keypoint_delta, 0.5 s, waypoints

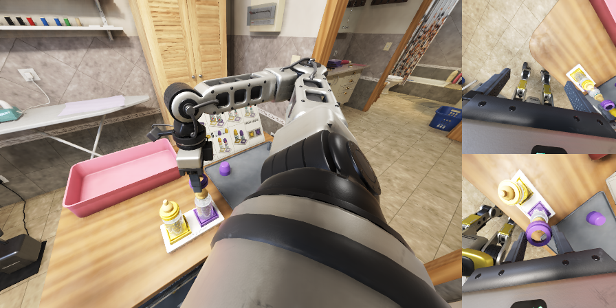R -87 312 281, 0 100 0, -6 0 100, 50. L -341 201 40, 0 100 0, 45 0 89, 110. Base. Head -63 39. Camera 506, 0 62 78, 100 0 0

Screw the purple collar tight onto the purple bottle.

R502534500500501505501501495 L500500500 B500500500
